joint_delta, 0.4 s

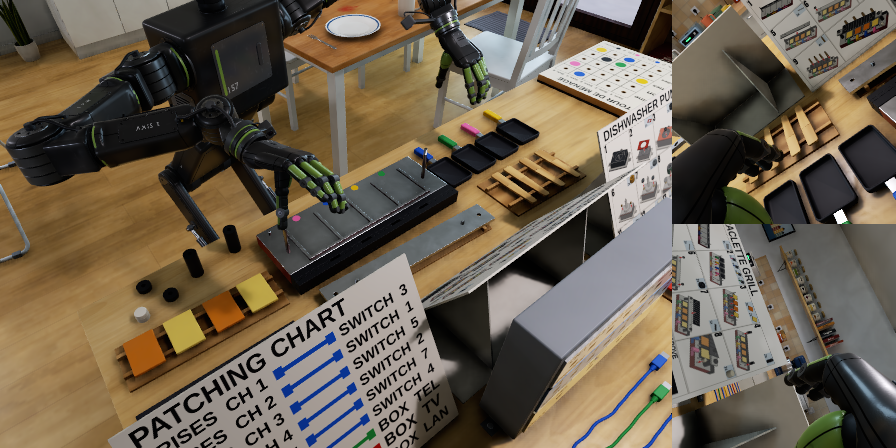R joints 104 66 -94 117 33 -54 40, 584 -288 249, 63 -30 -72, 76 42 49, 96, tips 15 -12 123, 21 106 124, 4 106 125, -13 107 122, -28 104 102. L joints -43 114 45 109 87 -46 31, 512 310 164, 7 -2 -100, -97 23 -7, 96, tips 15 12 123, 21 -106 124, 4 -106 125, -13 -107 122, -28 -104 102. Torso joints 405. Base. Camera 980 -653 767, -48 51 -71, 76 65 -5

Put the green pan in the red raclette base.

R533553511488708346574500t500500500i500500500m500500500r500500500l500500500 L499501500499500501500500t500500500i500500500m500500500 B500500500
